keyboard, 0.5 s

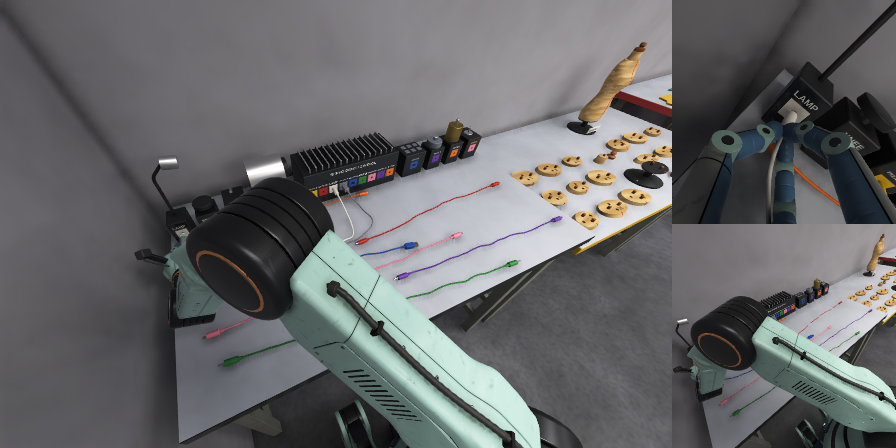R -399 545 415, -51 30 80, 82 -12 56, 2, tips 0 -9 147, 5 3 146, -9 6 147. Base. Camera 593, 0 75 67, 100 0 0

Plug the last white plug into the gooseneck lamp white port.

> d1 r1 x2 thumb 0 3 -1 index 4 3 1 middle 5 -6 -4
